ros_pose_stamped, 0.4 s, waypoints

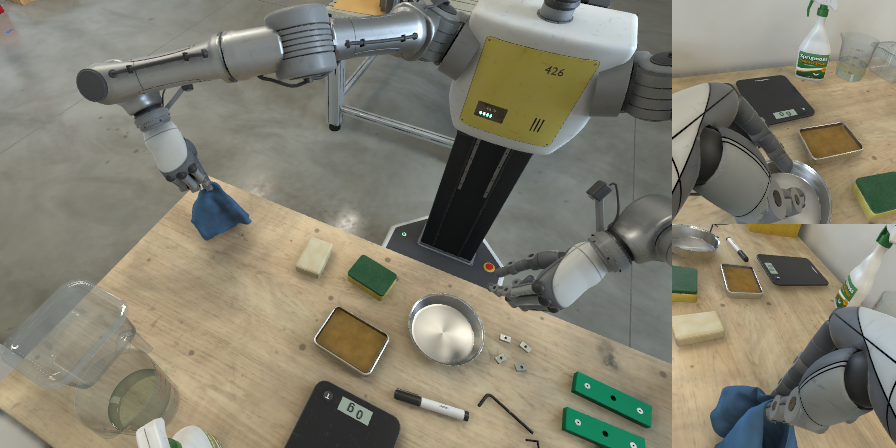R 584 -531 169, -20 17 -97, 68 73 -1, 0, tips 17 43 136, 18 56 136, 7 49 67, -11 46 60. L 547 71 190, -9 -64 -76, -99 14 0, 8, tips 16 -33 134, 17 -68 136, 7 -47 80, -11 -43 71. Camera 948 -49 759, -54 -26 -80, -44 90 1
right_pose: {position: {x: 0.5841, y: -0.5306, z: 0.1694}, orientation: {x: -0.364, y: -0.922, z: -0.044, w: 0.124}}
right_gripper: {position: 0.0000}
right_thumb: {thumb_x: 0.0171, thumb_y: 0.0427, thumb_z: 0.1356}
right_index: {index_x: 0.0182, index_y: 0.0564, index_z: 0.1359}
right_middle: {middle_x: 0.0071, middle_y: 0.0488, middle_z: 0.0675}
right_ring: {ring_x: -0.0109, ring_y: 0.0464, ring_z: 0.0600}
left_pose: {position: {x: 0.5475, y: 0.0712, z: 0.1900}, orientation: {x: 0.618, y: -0.708, z: 0.226, w: 0.258}}
left_gripper: {position: 0.0082}
left_thumb: {thumb_x: 0.0157, thumb_y: -0.0331, thumb_z: 0.1341}
left_index: {index_x: 0.0169, index_y: -0.0680, index_z: 0.1357}
left_middle: {middle_x: 0.0072, middle_y: -0.0470, middle_z: 0.0799}
left_ring: {ring_x: -0.0107, ring_y: -0.0432, ring_z: 0.0710}

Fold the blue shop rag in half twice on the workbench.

right_pose: {position: {x: 0.6303, y: -0.5074, z: 0.1332}, orientation: {x: -0.401, y: -0.908, z: -0.011, w: 0.121}}
right_thumb: {thumb_x: 0.0223, thumb_y: 0.0810, thumb_z: 0.1166}
right_index: {index_x: 0.0249, index_y: 0.0209, index_z: 0.1168}
right_middle: {middle_x: 0.0072, middle_y: 0.0480, middle_z: 0.0681}
right_ring: {ring_x: -0.0108, ring_y: 0.0461, ring_z: 0.0598}
left_pose: {position: {x: 0.5474, y: 0.0713, z: 0.1901}, orientation: {x: 0.617, y: -0.708, z: 0.226, w: 0.258}}
left_gripper: {position: 0.0085}
left_thumb: {thumb_x: 0.0152, thumb_y: -0.0332, thumb_z: 0.1340}
left_index: {index_x: 0.0164, index_y: -0.0678, index_z: 0.1352}
left_middle: {middle_x: 0.0071, middle_y: -0.0471, middle_z: 0.0797}
left_ring: {ring_x: -0.0107, ring_y: -0.0437, ring_z: 0.0706}
